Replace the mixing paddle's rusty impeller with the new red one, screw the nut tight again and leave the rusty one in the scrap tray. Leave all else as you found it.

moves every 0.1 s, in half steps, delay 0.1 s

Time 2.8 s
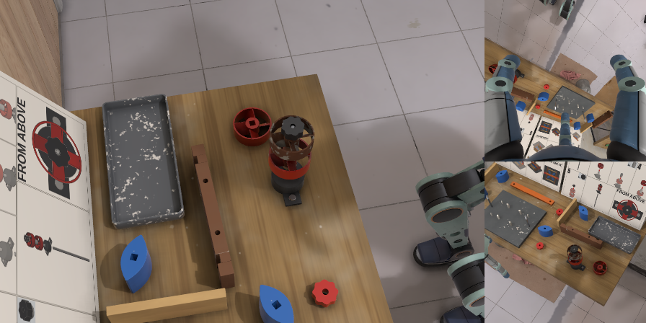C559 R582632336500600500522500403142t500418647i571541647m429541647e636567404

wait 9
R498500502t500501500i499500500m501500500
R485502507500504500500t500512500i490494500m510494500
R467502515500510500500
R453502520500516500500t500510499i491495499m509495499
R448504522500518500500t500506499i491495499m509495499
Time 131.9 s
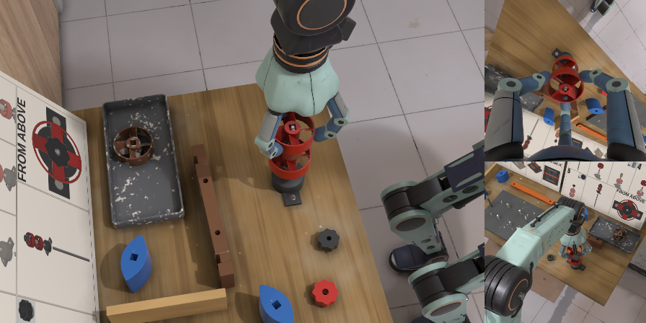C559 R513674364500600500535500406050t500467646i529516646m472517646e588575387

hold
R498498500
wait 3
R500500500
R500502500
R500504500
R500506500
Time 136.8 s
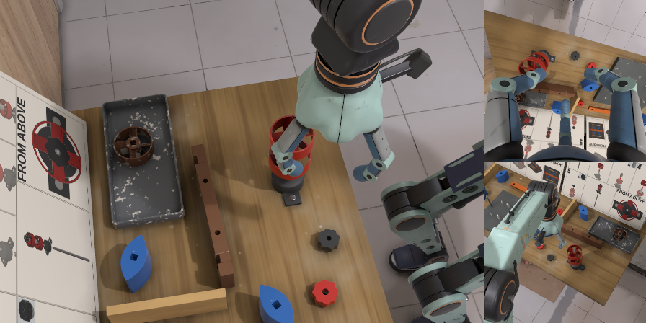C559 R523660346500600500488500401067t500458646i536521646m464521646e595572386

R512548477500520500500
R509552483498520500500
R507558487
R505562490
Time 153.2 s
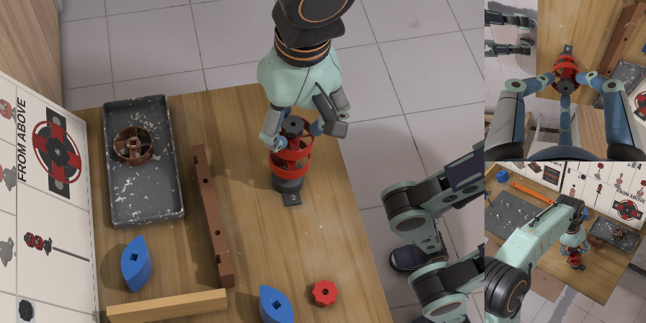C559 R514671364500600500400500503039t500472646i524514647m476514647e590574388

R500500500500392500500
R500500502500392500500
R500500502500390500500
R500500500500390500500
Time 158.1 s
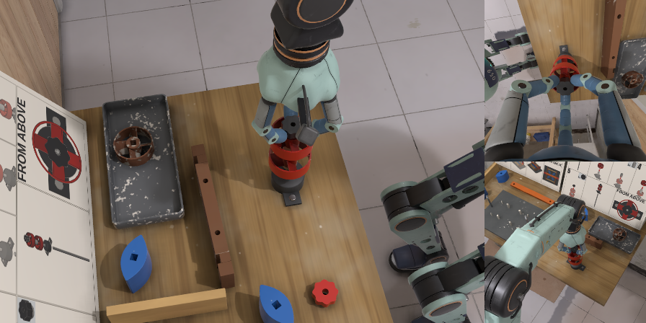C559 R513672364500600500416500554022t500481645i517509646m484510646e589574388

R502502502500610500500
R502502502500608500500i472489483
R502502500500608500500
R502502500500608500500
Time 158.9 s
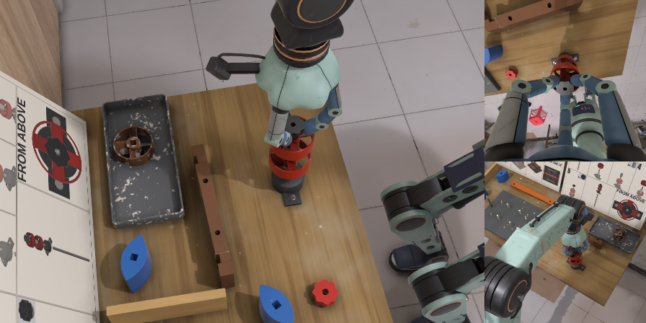C559 R513672364500600500557500582022t500481645i517509646m484510646e589574388

R502502500500556500500i472490483
R502502498500538500500
R502502498500520500500
hold
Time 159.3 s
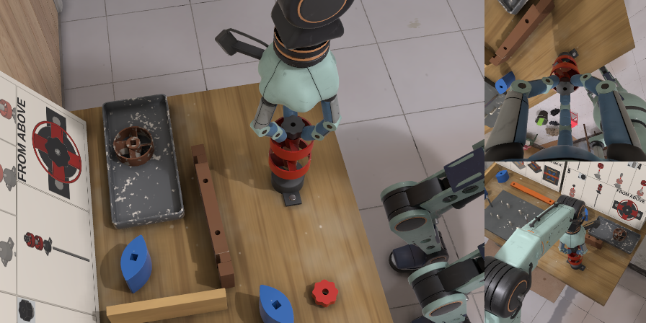C559 R513672364500600500583500555022t500481645i517509646m484509646e589574388

hold
R500500500500500500500
hold
hold
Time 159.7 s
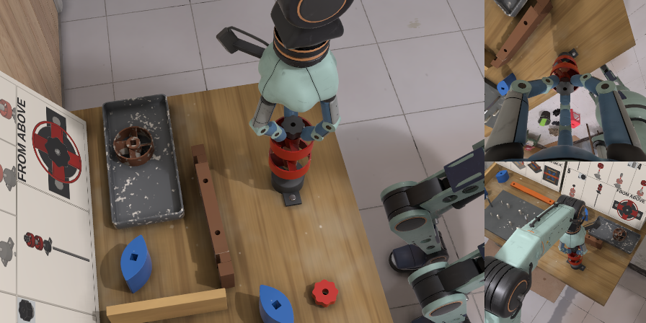C559 R513672364500600500584500554022t500481645i516509646m483509646e589574388

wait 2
Rt500510496i485495493m514491493
Rt500499500i499500500m501500500
Rt500498500i502501500m498501500
Rt500496500i503502500m497502500
Rt500494500i506504500m493504500
Rt500493501i507505500m494504500
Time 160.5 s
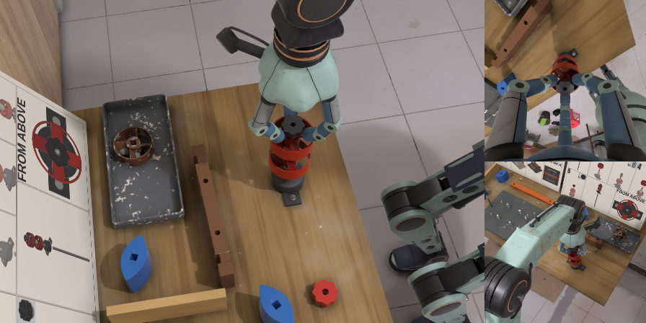C559 R513672364500600500584500554029t500477646i519511646m480511647e589574388

Rt500497501i504503500m496502500
hold
R500500500500490500500
R500498498500476500500
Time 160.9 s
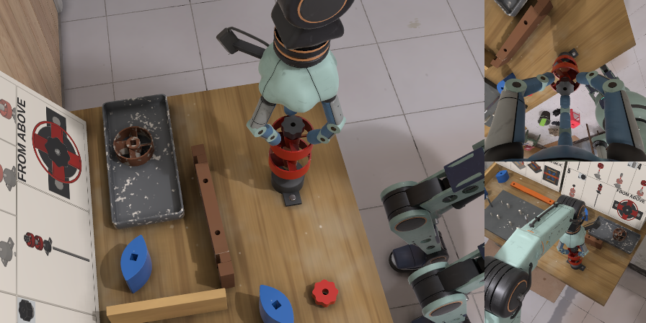C559 R513672364500600500584500555040t500472647i524514646m476514647e589574388

R500498498500458500500
R500500500500440500500
R500500500500420500500
R500500500500404500500
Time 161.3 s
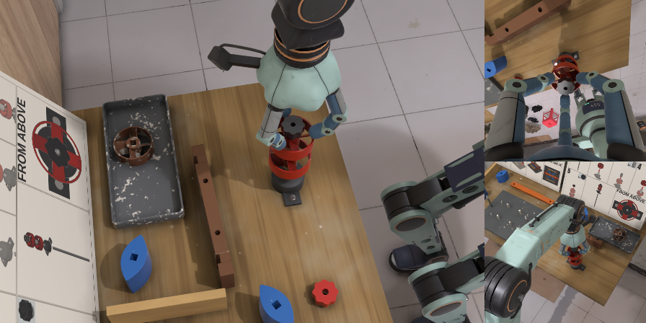C559 R513672364500600500558500581039t500473647i524514646m475514647e589574387

R500500500500396500500
R500500500500392500500
R500500500500390500500
R500500500500390498500
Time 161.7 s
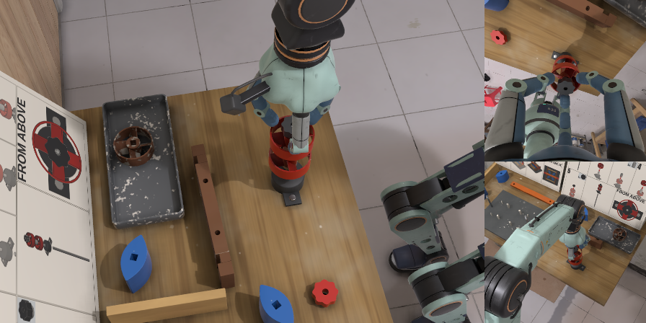C559 R513671364500600500484500599039t500473647i524514646m475514647e589574387

R500500500500390498500
R500500500500392500500
R500500502500390500500
R500500502500392500500
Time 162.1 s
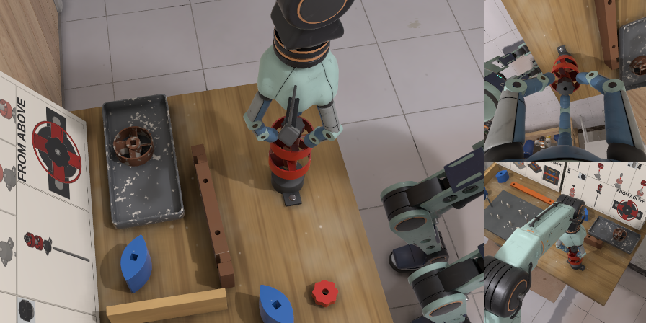C559 R513671364500600500417500555039t500473647i524514646m475514647e589574387

R500502500500390500500
R500500500500392500500
R500500500500390500500
R500500500500390498500
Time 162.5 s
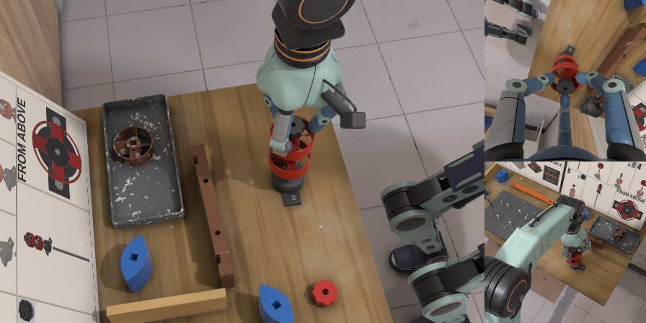C559 R513672364500600500403500477039t500473647i524514646m475514647e589574388

R500500500500390498500
R498500500500390500500
R500500500500390500500
R500500500500390500500
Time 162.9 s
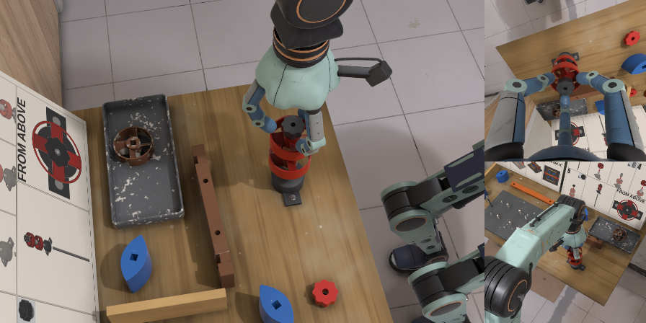C559 R513672364500600500451500413039t500473647i524514646m475514647e589574388

R500500500500392500500
R500500500500392500500
R500500500500390500500
R500500500500392500500
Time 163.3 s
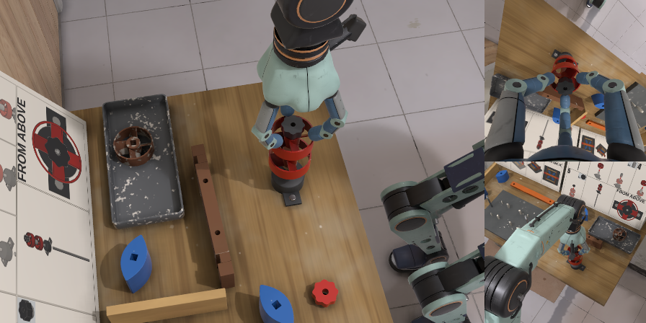C559 R513672364500600500530500405039t500473647i524514646m475514647e589574388

R500500500500390500500
R500500500500390500500
R500500500500400500500
R500500500500414500500
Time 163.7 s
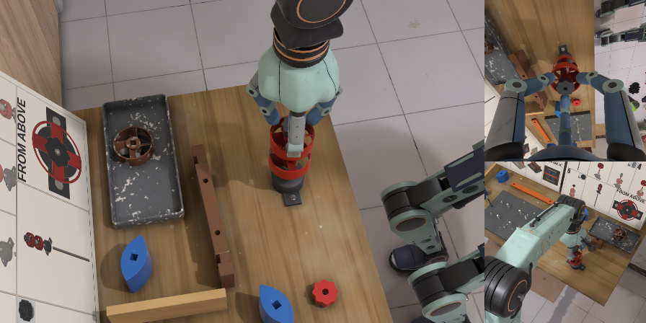C559 R513672364500600500590500456039t500473647i524514646m475514647e589574387

R500500500500430500500
R500500500500448500500
R500500500500468500500
R500500500500486500500
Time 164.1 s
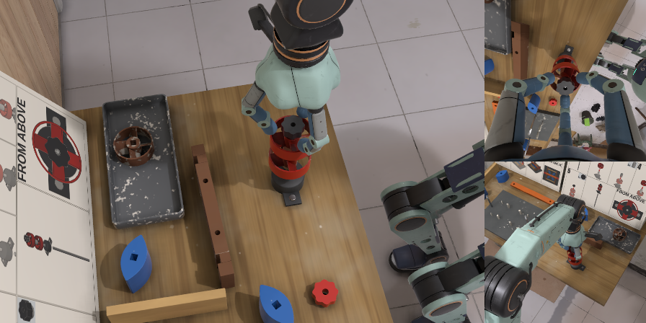C559 R513672364500600500600500502039t500473647i524514646m475514647e589574387

hold
hold
Rt500506500i496497500m505497500
hold
Rt500506500i496498500m505497500
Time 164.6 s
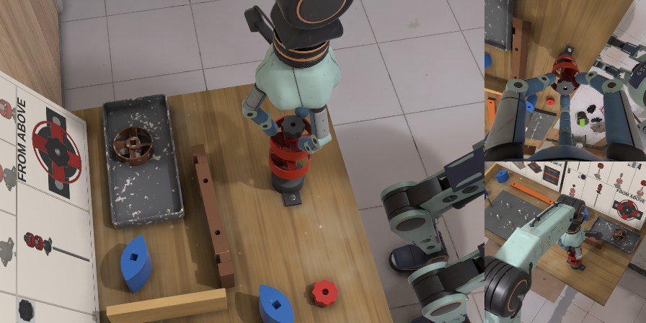C559 R513672364500600500600500505034t500476647i523513647m478513647e589574387

Rt500506500i496498500m505497500
Rt500501500i496498500m505497500
Ri496498500m501500499
R502500500500502500500i498499500m501500499
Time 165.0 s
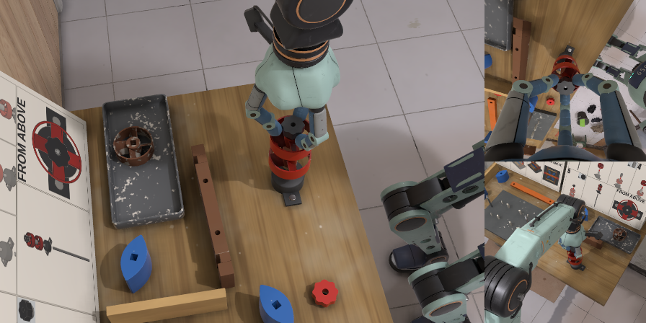C559 R513671364500600500600500505026t500479647i519511647m482510648e589574387

R500500500500516500500t500511496i491495496m512494495
R500500500500532500500t500518492i483491490m520489489
R500500500500552500500t500518492i481490489m520488489
R500500500500568500500m519488489
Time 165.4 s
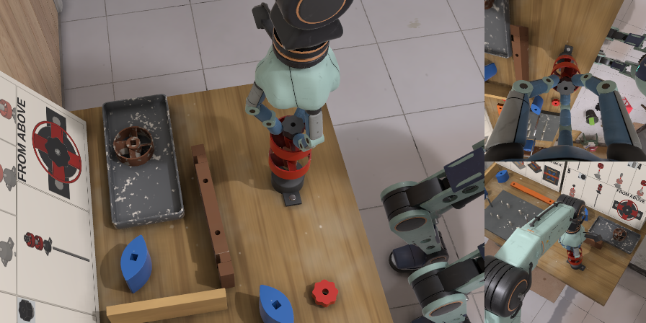C559 R513672364500600500599500488022t500481647i517510646m484510646e589574387

R502500500500588500500
R502500500500602500500t500517491i480489488m520488488
R502500500500608500500
R502500500500610500500t500520490i478488486m522487486
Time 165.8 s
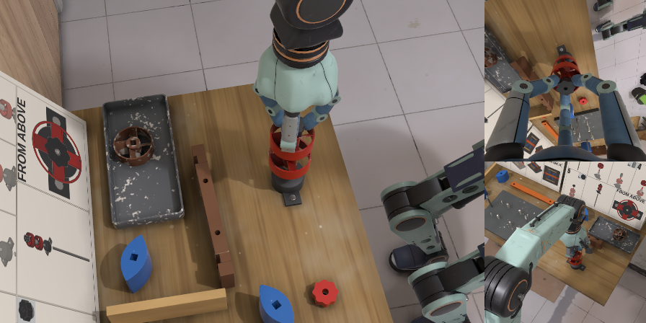C559 R513672364500600500570500429022t500481647i517510646m483509646e589574387

R502500500500610500500t500522489i476486485m525485484
R502500500500608500500t500522488i475486484m526485483
R502500498500608500500
R502500498500610500500
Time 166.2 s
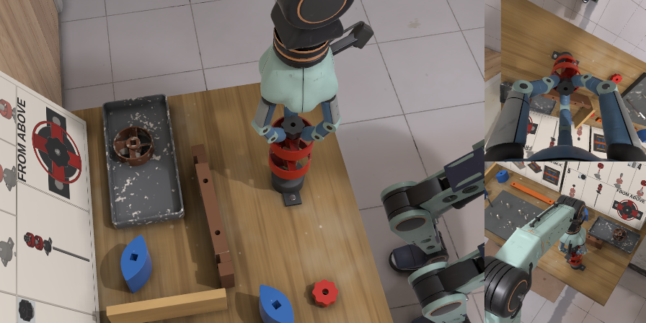C559 R513672364500600500495500400022t500481646i517510646m483509646e589574388

R502500498500610500500
R502500498500610500500
R502500498500608500500
R500500498500608500500
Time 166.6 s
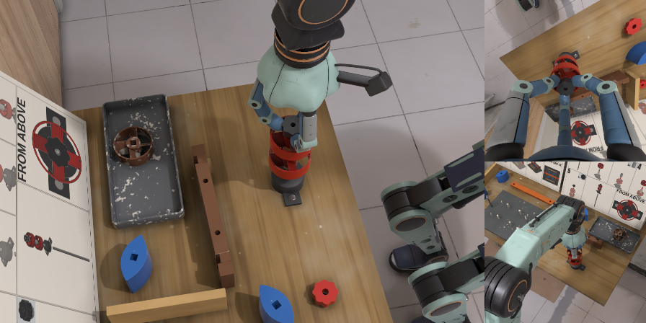C559 R513672364500600501423500436022t500482646i516510646m483509646e589574387

R500500498498610500500i476484484m527486483
R500500500498610500500
R500500498500608500500
R500500498500610500500
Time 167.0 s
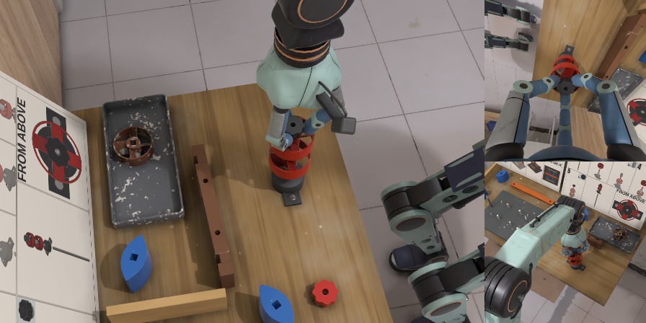C559 R514672364500600500401500512021t500481646i517510646m484509646e589574388

R500500498500610500500
R500500498500610500500
R500500498500610500500
R500500498500608500500
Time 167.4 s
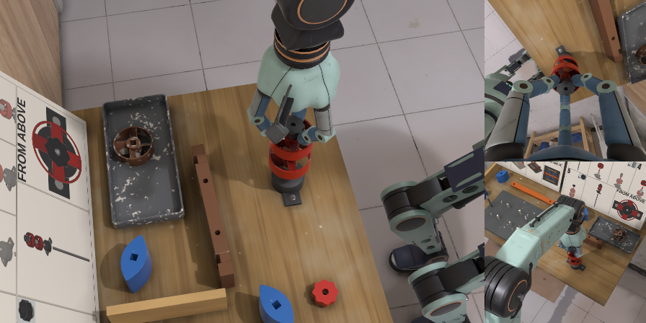C559 R514672364500600500441500581021t500482646i517510646m484509646e589574387

R498500500500610500500
R498500500500610500500
R498500500500610500500
R500500502502606500500
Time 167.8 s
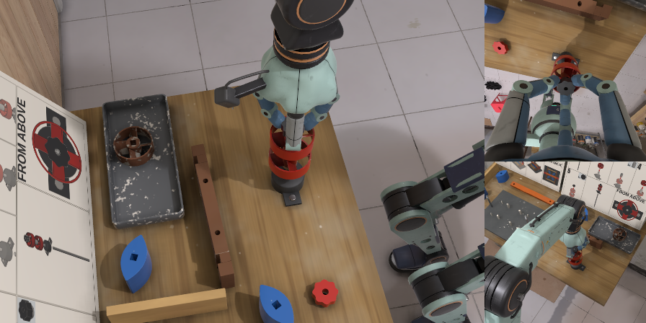C559 R513672364501600500519500598021t500482646i517510646m484509646e589574387

R500500502502594500500
R500500500500578500500t500522489i474485483m525486484
R500500502500560500500
R500500502500544500500t500519490i477487485m523487486
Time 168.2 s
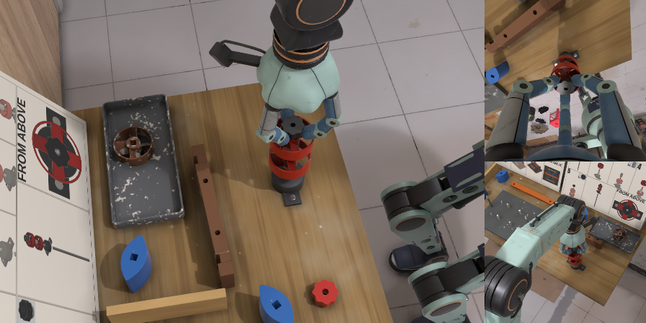C559 R513672364500600500575500566021t500481646i517509646m484509646e589574387

R500500502500522500500t500517492i480489488m520489489
Rt500519491i478487486m522488487
Rt500517492i481488488m520490489
Rt500519491i478487486m523488487
Rt500515493i482489490m518490490
Rt500505498i494496497m507497497
Rt500499500i501501500m499501500
Rt500497500i503502500m497502500
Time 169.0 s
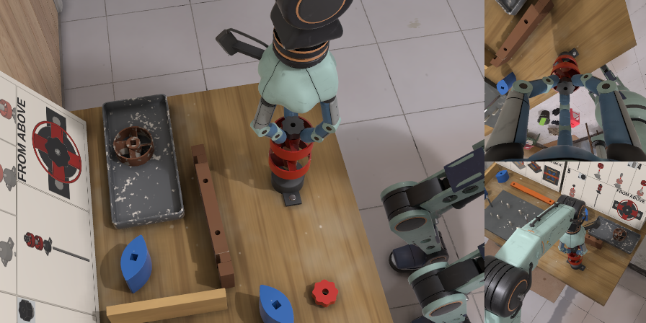C559 R513672364500600500584500555023t500480647i518510646m483509647e589574387

Rt500496500i504502500m496502500
Rt500493499i507504500m493505499
Ri504503501m495504500
Rt500497500i502502500
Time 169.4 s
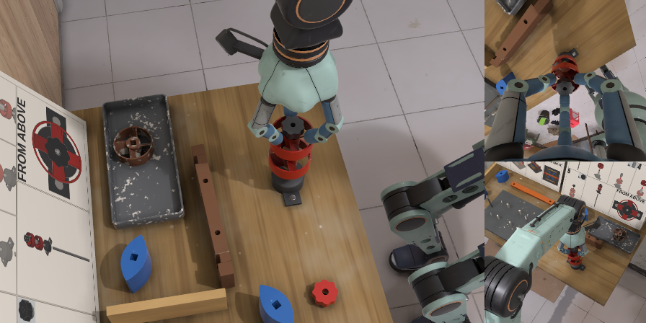C559 R513672364500600500584500555036t500474646i523513646m477512646e589574388

hold
R500500498500486500500
R500500498500468500500
R500500500500448500500
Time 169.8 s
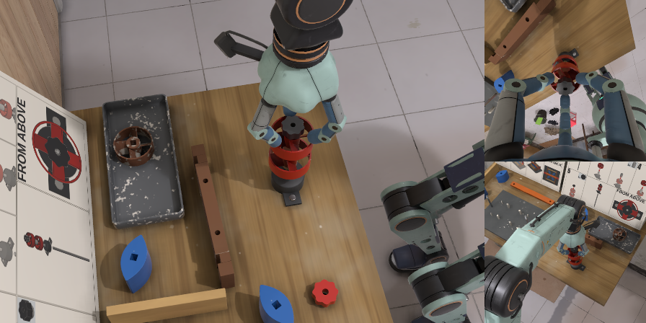C559 R513672364501600500579500561040t500472647i524514646m475514647e589574387

R500500500500430500500
R502500500500412500500
R502500500500400500500
R500500500500392500500
